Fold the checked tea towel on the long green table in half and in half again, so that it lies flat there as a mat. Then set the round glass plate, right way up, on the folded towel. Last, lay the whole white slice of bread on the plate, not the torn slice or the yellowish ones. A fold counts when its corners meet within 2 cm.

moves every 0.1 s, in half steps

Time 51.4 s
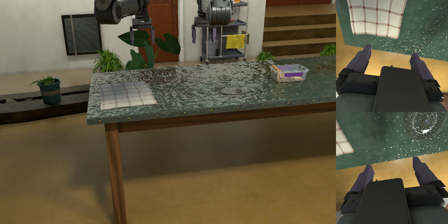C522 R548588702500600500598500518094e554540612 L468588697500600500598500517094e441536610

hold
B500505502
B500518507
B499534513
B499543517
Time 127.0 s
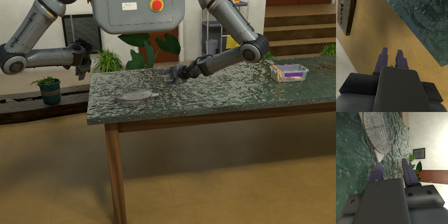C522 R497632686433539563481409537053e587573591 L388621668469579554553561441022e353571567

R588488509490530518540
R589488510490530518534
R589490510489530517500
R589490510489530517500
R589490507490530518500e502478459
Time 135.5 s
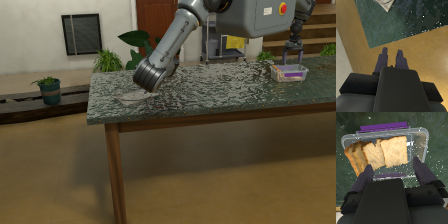C522 R695640777500600500598500518094e677548711 L470632640448579534574561471022e485581534

Le500506500
hold
R500502500
hold
hold
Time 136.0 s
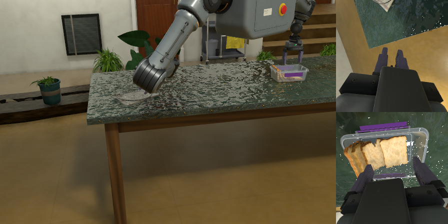C522 R695640777500600500598500518094e678548711 L470632640448579534574561471022e485582534

R509502494
R517504489499502499500
R514502489 L500500500
hold
R501500499
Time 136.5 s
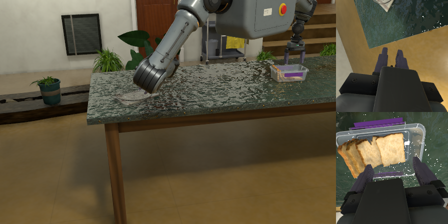C522 R697640776500600500598500517094e679548710 L470632640448579534574561471022e485582534

hold
hold
R500508500e501506499 L500506500e499506499
R500522500e501522499 L500520500e499520499
R500536500e500536500 L500536500e500536500
R500548500e496544501 L500548500e500542500
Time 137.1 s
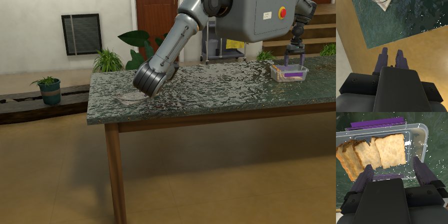C522 R697645775500600500598500517094e679552709 L470636640448579534574561471022e485586534

R500552503e494548503 L500552500e500542500
R499548501e497546500 L500548500e500542500
R500544500e500544500 L500546500e501542501
R503542500e500542500 L501542499e501542501
R501534501e506538497 L501532499e500540500
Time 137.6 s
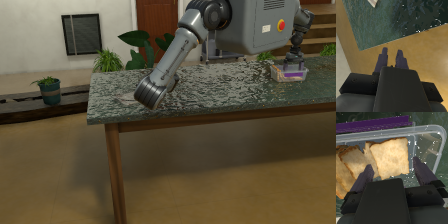C522 R697658775500600500598500517094e678565710 L470650640448579534574561471022e485598534

R500516500e510524496 L500516500e499528499
hold
hold
hold
hold
